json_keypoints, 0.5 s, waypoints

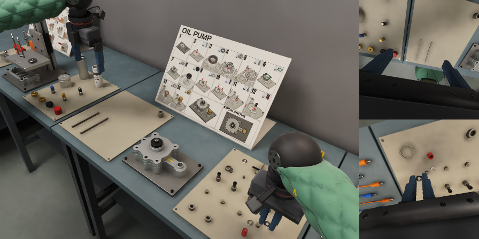R 659 -319 833, 1 0 -100, -1 100 0, 14. L 699 360 983, -1 0 -100, 0 -100 0, 110. Base. Camera 251 -380 1388, 62 50 -61, 64 -77 3
{"right": {"points": [658.3, -319.3, 953.2, 659.2, -335.6, 833.1, 659.0, -302.1, 833.3]}, "left": {"points": [699.3, 359.0, 1103.0, 698.7, 294.7, 982.7, 698.4, 424.5, 983.3]}, "base": [0.0, 0.0, 0.000]}

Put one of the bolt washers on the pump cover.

{"right": {"points": [649.0, -247.2, 987.9, 649.7, -262.4, 867.8, 649.6, -231.1, 867.9]}, "left": {"points": [698.9, 359.7, 1103.1, 698.4, 295.1, 982.9, 698.1, 425.0, 983.3]}}
